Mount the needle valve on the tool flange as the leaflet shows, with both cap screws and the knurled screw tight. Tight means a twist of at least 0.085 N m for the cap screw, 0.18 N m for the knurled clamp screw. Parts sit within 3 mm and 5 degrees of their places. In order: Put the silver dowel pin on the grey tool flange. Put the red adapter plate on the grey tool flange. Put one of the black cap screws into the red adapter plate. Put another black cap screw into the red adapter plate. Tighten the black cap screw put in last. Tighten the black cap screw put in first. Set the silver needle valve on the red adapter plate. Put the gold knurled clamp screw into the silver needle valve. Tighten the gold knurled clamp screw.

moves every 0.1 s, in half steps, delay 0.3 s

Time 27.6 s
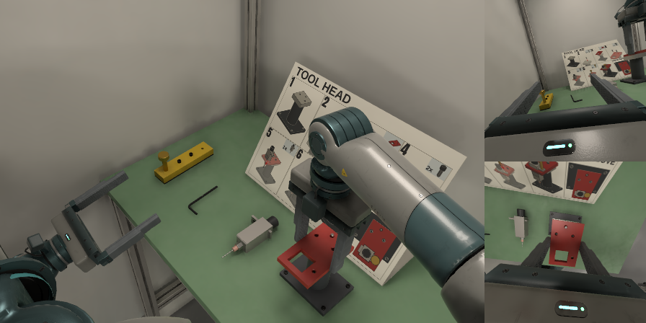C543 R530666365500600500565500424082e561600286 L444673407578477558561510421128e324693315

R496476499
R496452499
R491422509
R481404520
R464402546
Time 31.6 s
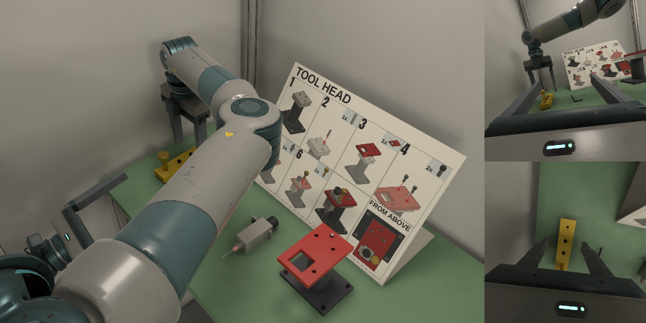C543 R464690459500600500568500427084e499613382 L443673407578477558561509421128e324692315

R500502498500500500478
hold
hold
hold
hold
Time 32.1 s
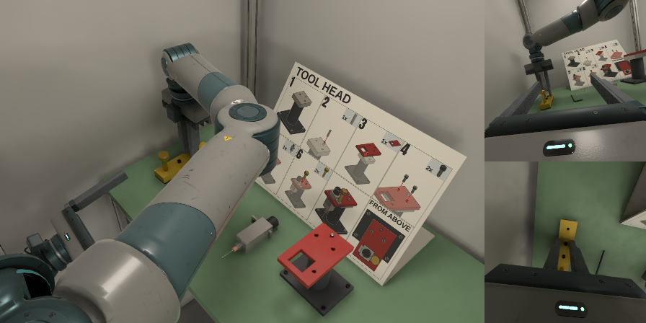C543 R464693460500600500568500427022e498615382 L443673407578477558561509421128e324692315

hold
hold
R503498496
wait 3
R501498496
hold
hold
R500496498502500500478
hold
hold
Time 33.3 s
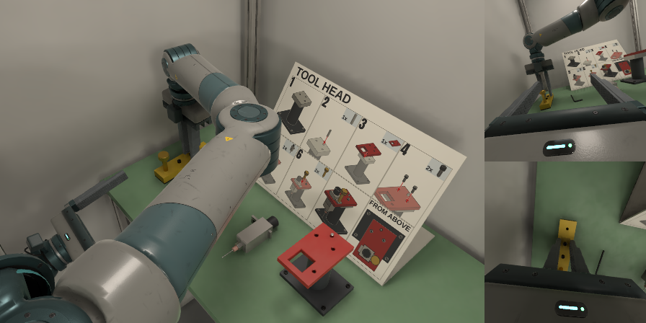C543 R464693459500600500568500427022e498615382 L443673407578477558561509421128e324692315

hold
R500486498
R500464498
R503432494500498500500
R506404487500494500500
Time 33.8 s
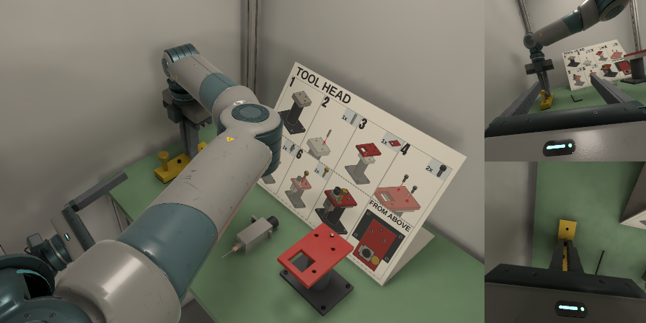C543 R464693459500600501568501427009e499615382 L443673407578477558561509421128e324692315

R518388472498486500500
R534384456498478500500
R551392436498472500500
R563406422500468500500
R571420407498466500500
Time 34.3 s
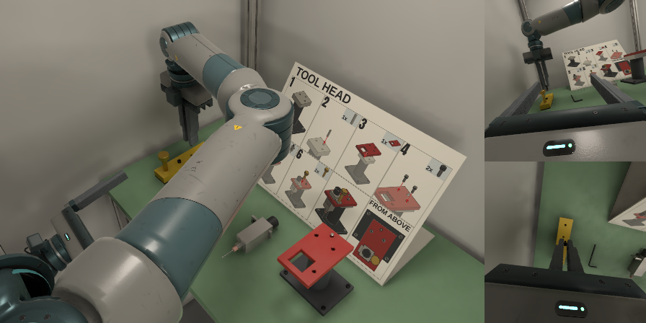C543 R465678457500600501572501430009e502607381 L443673407578477557561509421128e324692315

R574434399498464500500
R577444391498464502500
R582454390498464502500
R586464387498464500500
R586470387498462500500
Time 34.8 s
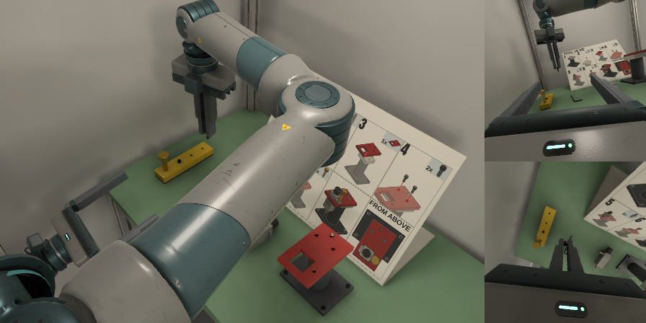C543 R478660441500600501586501448009e521597370 L443673407578477557561509421128e324692315

R588476387498462500500
R588480387498462500500
R588486387498464500500
R588490387498464500500
R586492387498464500500
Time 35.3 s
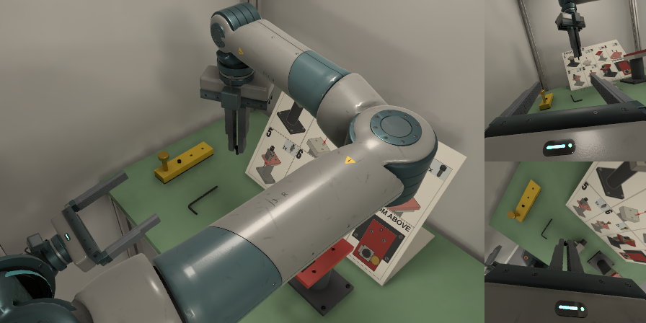C543 R496654419500600502596501472009e540593349 L444673407579477557561510421128e324692315

R582494384498464500500e554500372
R582496384498464500500
R584502384498464500500
R582512390498466500500
R574522401498470500500
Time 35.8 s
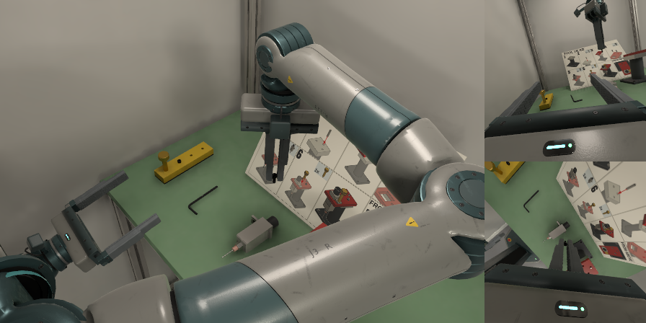C543 R514652396499600501600501497009e554594325 L444673407579477557561510421128e324692315

R559528423498476500500
R538534447498484498500
R518530470
R504520484
R499508494500498500500
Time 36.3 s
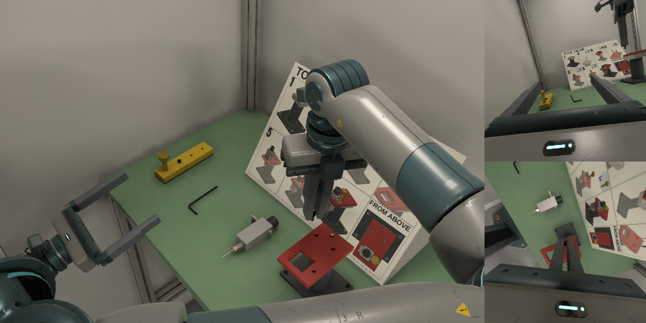C543 R530656376499600501598501520009e560598297 L444673406579477557561510421128e324692315

hold
hold
hold
hold
hold
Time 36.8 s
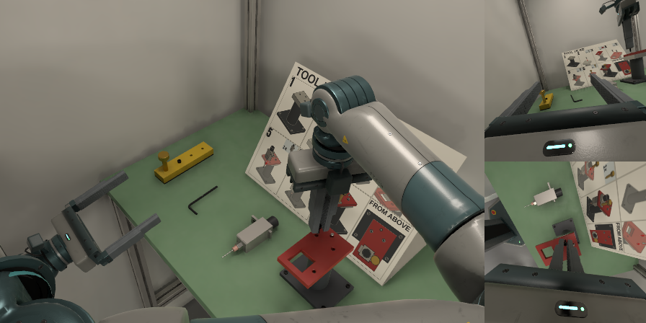C543 R531659374499600500598501521009e561599295 L444673407578477557561510421128e324692315

R496498501
R494498503
hold
hold
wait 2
R498500498
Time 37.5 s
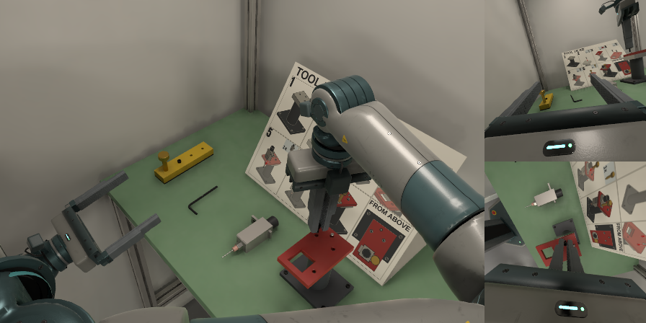C543 R530659374499600500598501521009e561599295 L444673407578477557561510421128e324692315

R499502496500500498500
R499508496
R498512498
hold
hold
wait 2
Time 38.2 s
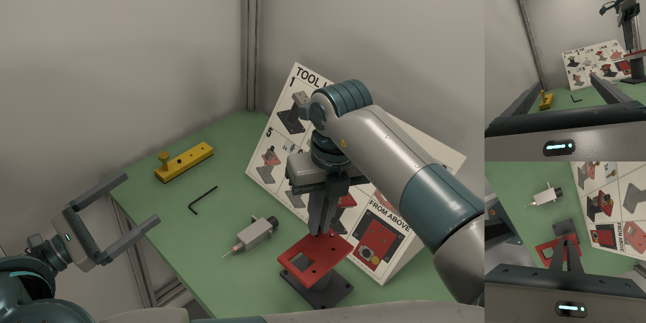C543 R531661374500600500598500521009e561600295 L444673407578477557561510421128e324692315

R496504499500546500500
R496508499500592500500e502500502
R496510499500630500500e500498500
R498510500500642500500e500498502
R498506500500648500500
R498502498500650500500
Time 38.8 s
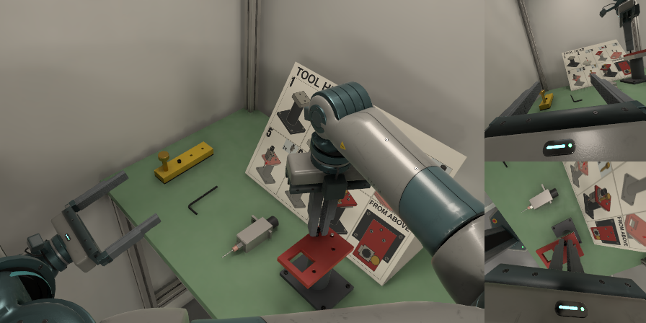C543 R530662374500600500600500502009e561600295 L444673407578477558561510421128e324692315

R498500498500650500500
R498498498500650500500e502498502
R498498498500650500500e500496500
R498498498500652500500e500494500
R496498497500652500500e500498500
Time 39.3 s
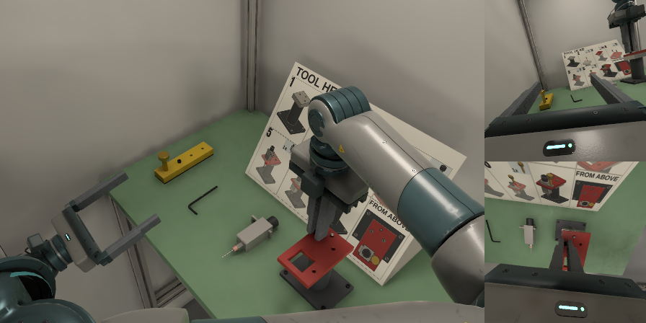C543 R530664374500600500545500410009e561601295 L444673407578477557561510421128e324693315

R496500497500652500500e500498500
R496500497500652500500
R496500497500650500500
R496500497500650500500
R496500497500650500500e500498500 Le500504502
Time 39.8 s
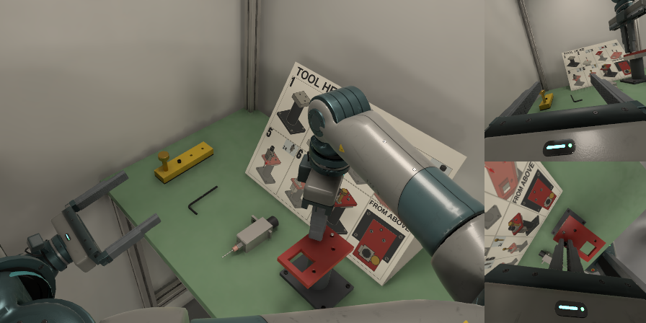C543 R530664374500600500453500412009e561600295 L444673407578477558561510421128e324693315

R496500497500652500500e500496500
R496500497500652500500e500496498
R497500495500652500500e500498498
R497500495500652500500
R496500497500650502500
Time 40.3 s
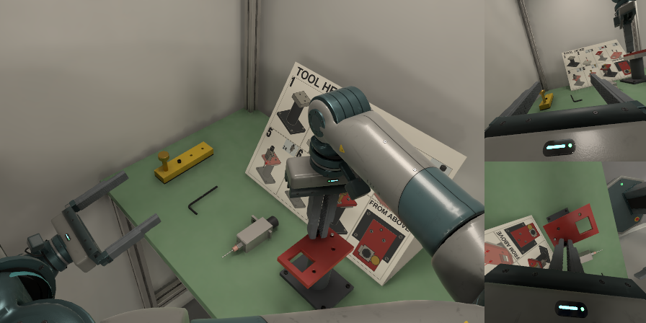C543 R530664374500600500400500498009e561600295 L444673407578477558561510421128e324693315

R496500497500650502500
R496500497500650502500e500500502
R496500497498652500500e499494504
R496500497498652500500e499494504
R496500497498652500500e499496504
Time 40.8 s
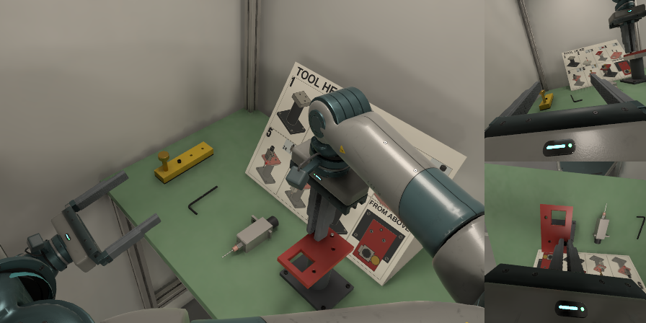C543 R530664374500600501449499586009e561600294 L444673407578477557561510421128e324693315

R496498497498648500500e499498504
R496498497498612502500 Le499504504
R496498497500566502500
R496498497500528500500
hold
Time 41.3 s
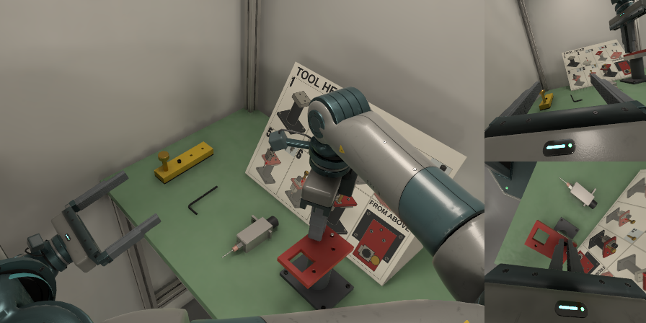C543 R530664374500600501550499586009e561599294 L444673407578477558561510421128e324694315

hold
hold
hold
R496498497498500500514
R496498497498500500513
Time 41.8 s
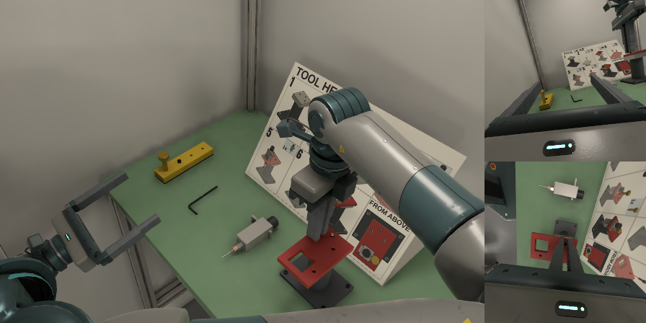C543 R530664374500600501574499568009e561598294 L444673407578477558561510421128e324693315

hold
hold
R498490502
R496472501
R491444505500496500500
R482414512500488500500
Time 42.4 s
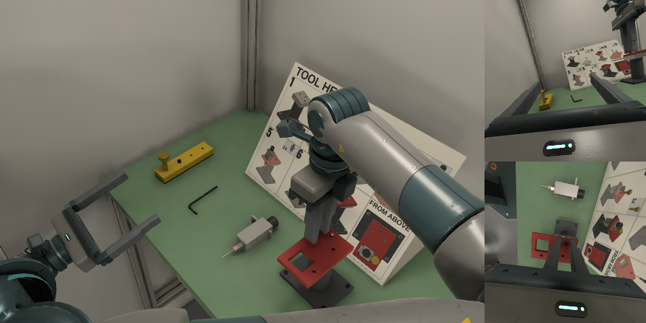C543 R530664374500600500574500568022e561598295 L444673407578477557561510421128e324693315

R466398528500478500500
R447406551500466500500
R427426575500458500500
R413454591500452500500
R406478600500450500500
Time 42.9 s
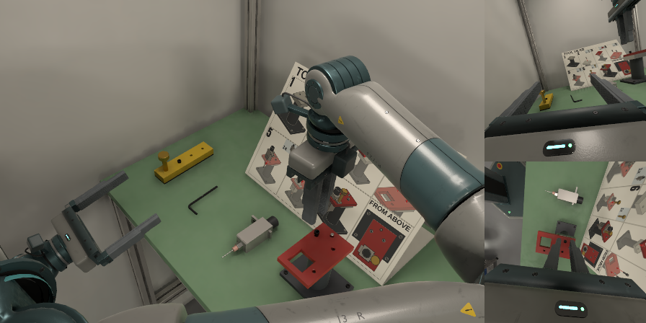C543 R527650376500600500568500573022e560593297 L444673407578477557561510421128e324693315

R403500602500448500500
R403514602500448500500
R404524600500448500500
R406530600502448500500
R408534598502446500500
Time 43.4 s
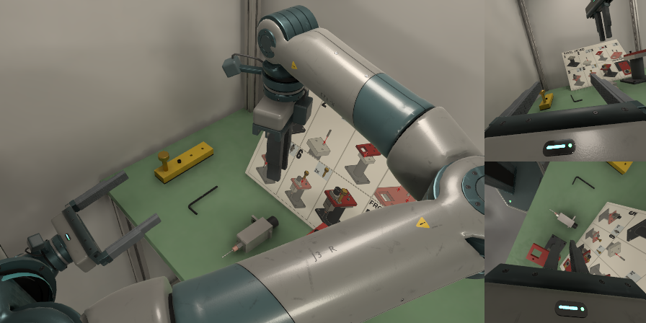C543 R510644395500600500540500592022e554588321 L444673407578477558561510421128e324693315

R410536595502446500500e435516606
R409542593502448500500
R409548591502448500500
R409554589502448500500
R409556589502448498500
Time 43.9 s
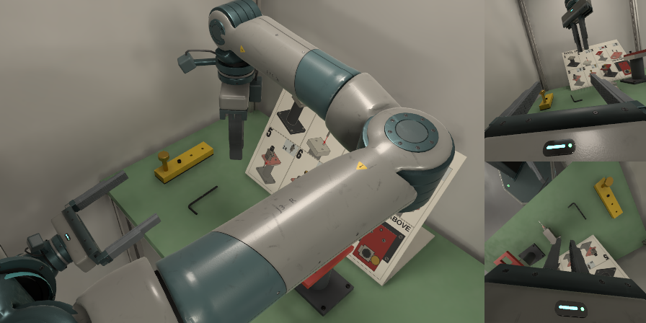C543 R492650415500600499504501600022e543591345 L444673407578477558561509421128e324693315

R409552591502448498500
R409552591502448498500
R411556587502448500500
R418562582502448500500
R430566573502450500500
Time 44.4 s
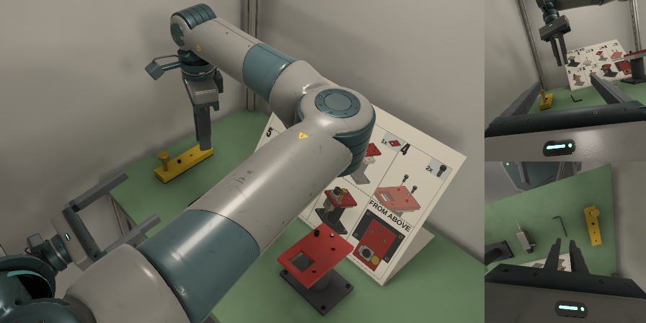C543 R474661434500600499468501595022e526596365 L444673407578477558561509421128e324693315

R444566559502456500500
R460556543504466501500
R476542527504476501500
R490524513
hold
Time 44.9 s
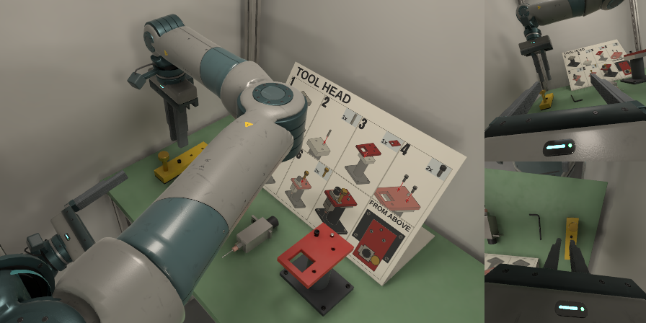C543 R458674449500600498437502578022e507604379 L443673407578477558561509421128e324693315

hold
hold
hold
hold
hold
R503498496
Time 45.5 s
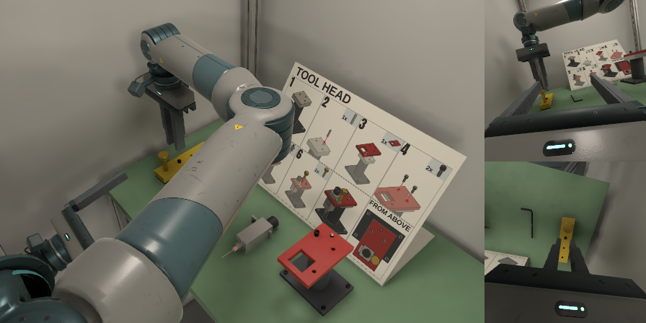C543 R456678452500600500431500573022e503607381 L443673407578477558561509421128e324693315

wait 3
R502520500
R502542502
R502562502
R500566502
R498560502
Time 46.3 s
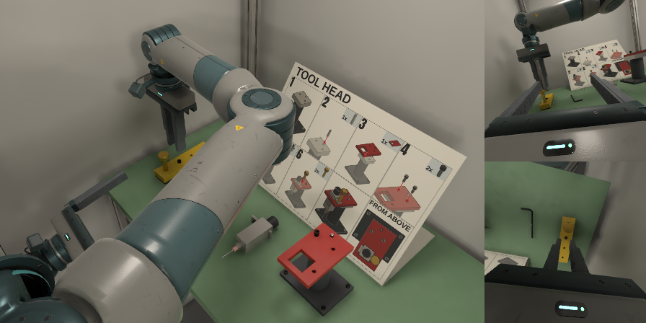C543 R457680452500600500431500573022e503607381 L443673407578477558561509421128e324693315

R498546502
R498528502
hold
hold
hold
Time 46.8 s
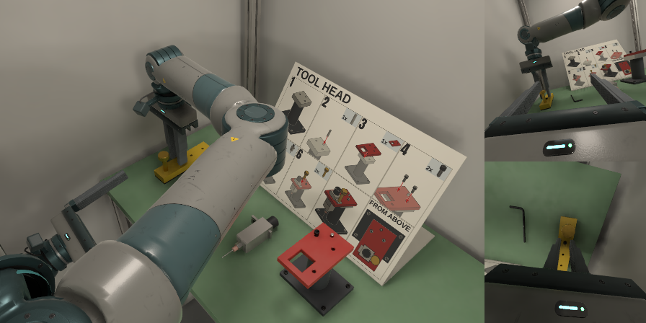C543 R456692453500600500431500573022e501614381 L443673407578477558561509421128e324693315

hold
R501498496
R503498496502502500500
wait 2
R500498498500500500500
hold
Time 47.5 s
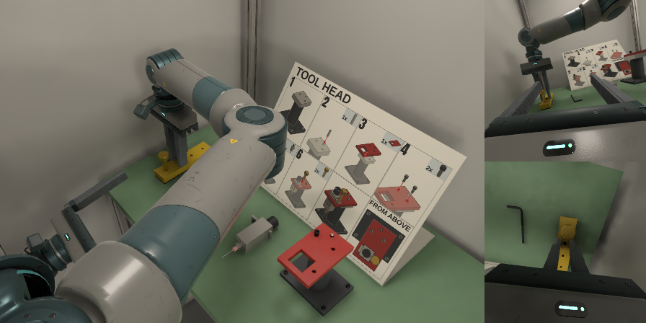C543 R457693453500600500432500573022e501615381 L443673407578477558561509421128e324693315

hold
hold
R500498498500500500478
hold
hold
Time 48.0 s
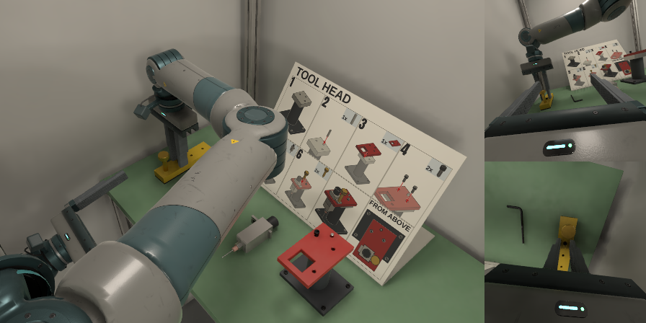C543 R457693453500600500432500573022e501616381 L443673407578477558561509421128e324693315

hold
R500486498
R500466498
R505436495500492500500
R512408489500480500500
R524392475500456500500
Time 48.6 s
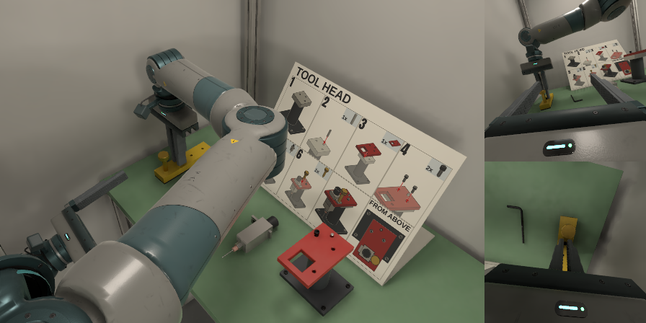C543 R457693453500600500432500573009e501615381 L443673407578477558561509421128e324693315

R538386459500426500500
R553394439498400500500
R563404424498384502500
R568418412498374502500
R576430403498370500500
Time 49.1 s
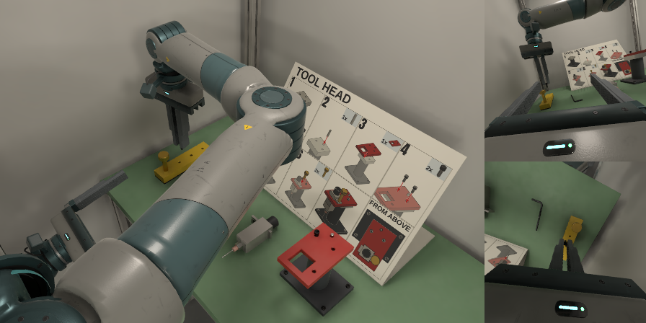C543 R461674449501600501415500552009e507605379 L443673407578477557561509421128e324693315

R580442398498368500500
R589456393498368500500
R593466392498368500500
R595470392498368500500
R595474394498368500500
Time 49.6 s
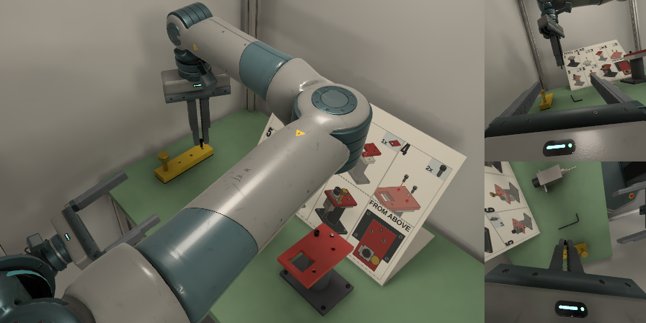C543 R476659432500600501406501467009e525596366 L443673407578477557561509421128e324693315

R595476398498368500500
R597480398498368500500
R597482392498368498500
R598486390498368498500
R593492394498368498500
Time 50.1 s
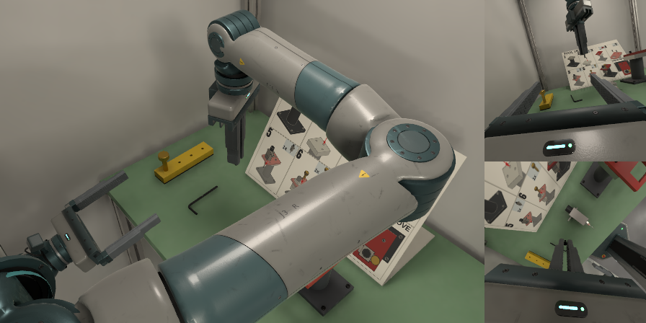C543 R495653411500600501470501405009e543594344 L444673407579477557561510421128e324693315

R591498397498370500500
R586500401498372500500
R584502402498374500500e531510379
R584504404498376498500e524508380
R583508408498382498500e518510385
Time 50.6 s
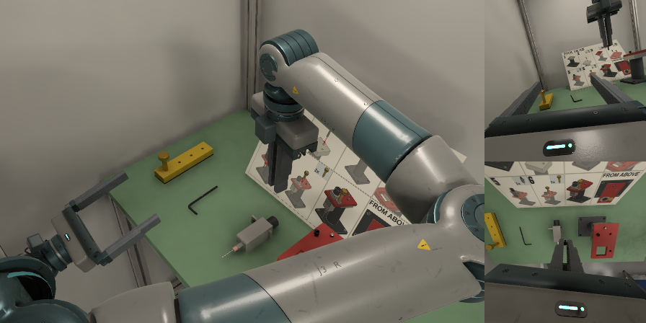C543 R515651390499600501557501418009e556596319 L444673407579477557561510421128e324693315

R578516416498392498500e513514393 Le499506504
R568524429500408498500
R547532448500436498500
R527534467500462500500
R510522483
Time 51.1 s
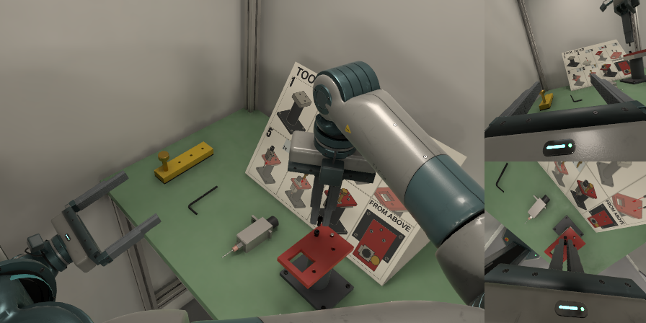C543 R532654371499600500599501487009e561599295 L444673407578477557561510421128e324694315

R503510494
R498502498500498498500
R498498500
hold
hold
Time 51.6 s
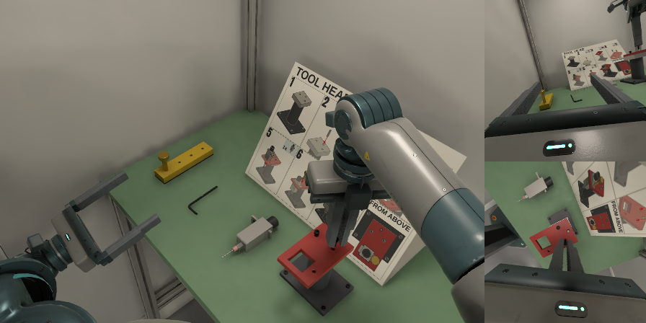C543 R537659366499600500600501509009e561602285 L444673407578477557561510421128e324693315

hold
R496498501
R494498503
hold
hold
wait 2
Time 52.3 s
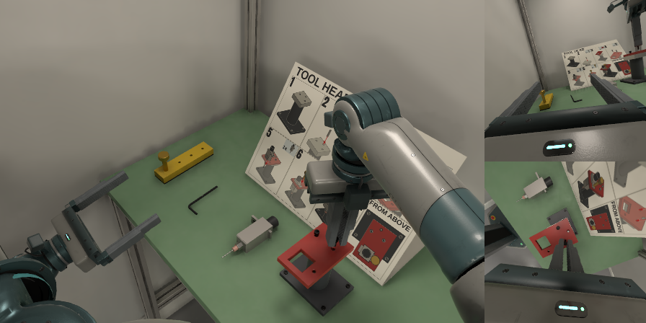C543 R537659366500600500600500510009e561602285 L444673407578477557561510421128e324693315

R496502497
R497506495498500500500
R497512495
R496514497
R496512499
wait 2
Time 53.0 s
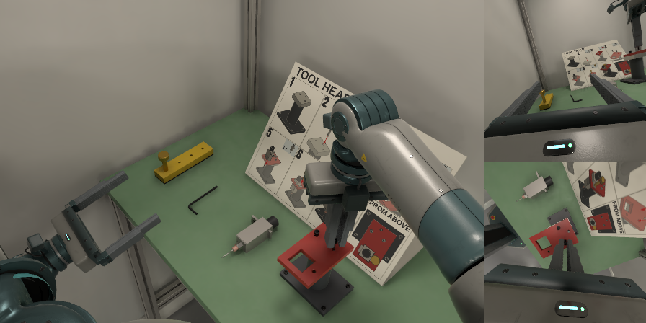C543 R537660366500600500600500510009e561602286 L444673407578477558561510421128e324693315

hold
R498498500
hold
R500500500500522500500
R500502500500560500500
R500504500500598500500
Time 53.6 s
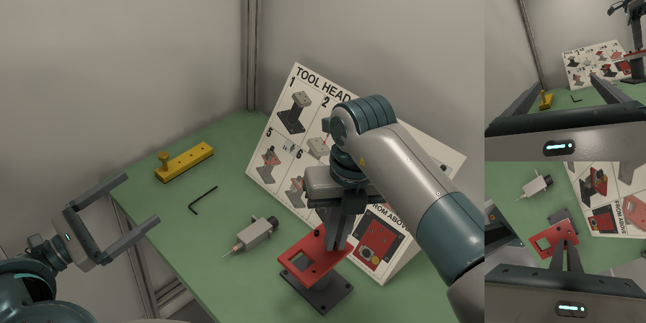C543 R537662366500600499600500510009e561603286 L444673407578477557561510421128e324693315

R500506500500626498500e500500498
R500506500500642498500e500498500
R498502500500648498500e500498500
R500502498498652498500
R500500498498650498500
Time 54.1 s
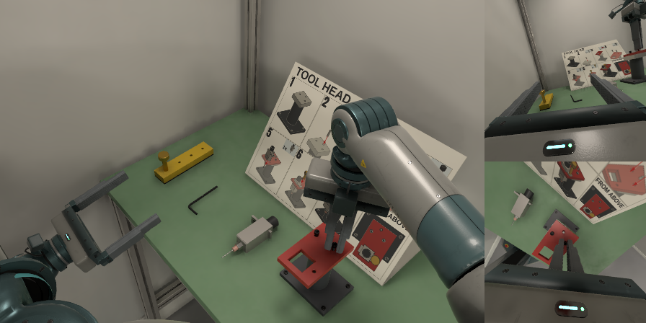C543 R537663366500600499590500457009e561604286 L444673407578477557561510421128e324693315

R498500500498652498500
R500500500500652498500e500498502
R500500500498652498500e499496504
R500500500500650498500e500496500 Le502498500
R502500500498650498500e499498504
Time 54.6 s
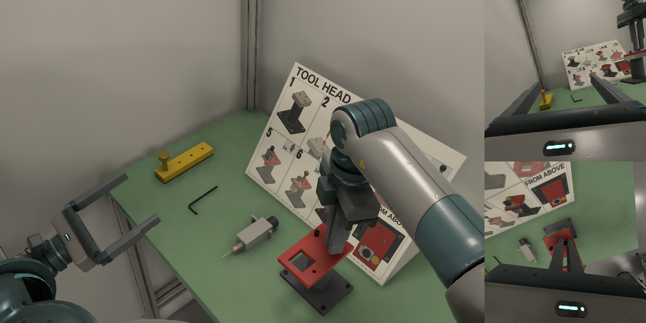C543 R537663366500600499507499400009e561604286 L444673407578477558561510421128e324694315

R500500500500650498500 Le499510504
R500500500498652498500e500500502
R502500500500652498500e500498500 Le497510506
R502500500500652498500e500494498
R502498498500652498500
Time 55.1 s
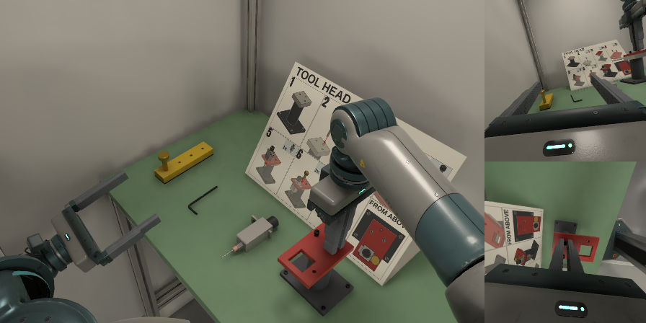C543 R537663366499600499417499444009e561604286 L444673407578477557561510421128e324692315

R502498498498652498500
R502498498498652498500
R502500498498652498500
R502500500498650498500e500496502
R502498500498650498500
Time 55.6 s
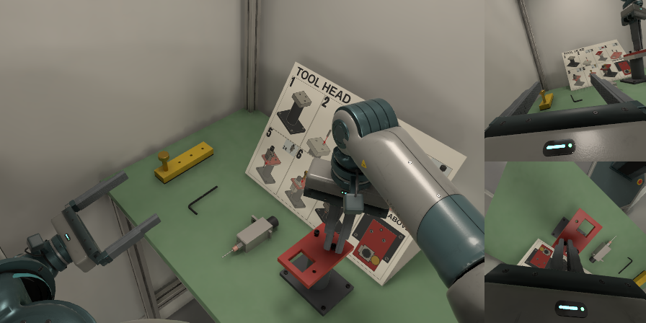C543 R537663366499600499411499546009e561604286 L444673407578477558561510421128e324693315

R502498500498650498500
R502500498499652496500
R502500498499652496500
R502500498498652498500e500498500
R502500498498634498500e500496500
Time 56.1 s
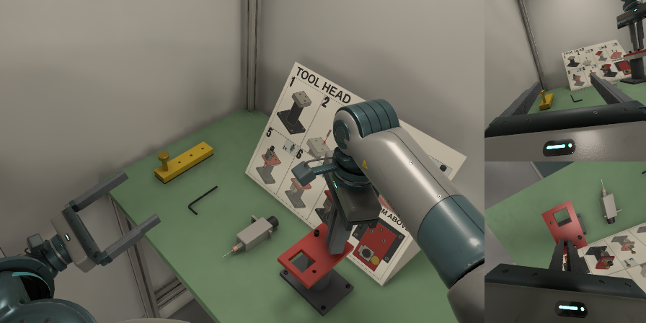C543 R537663366498600500496500600009e561603285 L444673407578477557561510421128e324692315

R502500498498590498500 Le499508504
R502500498498546498500e502498500
Le497510504
R502500498500506498500e501496496
hold
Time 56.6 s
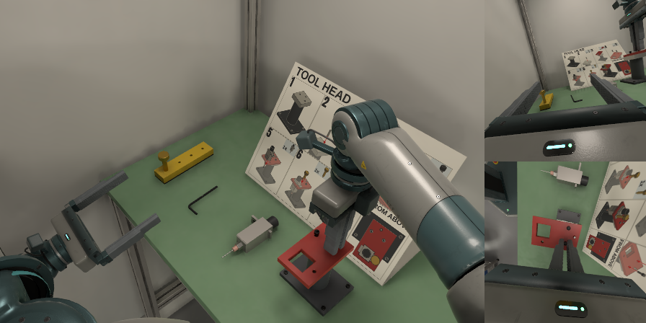C543 R537664366499600500575501566009e561603285 L444673407578477558561509421128e324692315

hold
hold
R502498498500458498514
R502498500500416498508
R500498500500376500500
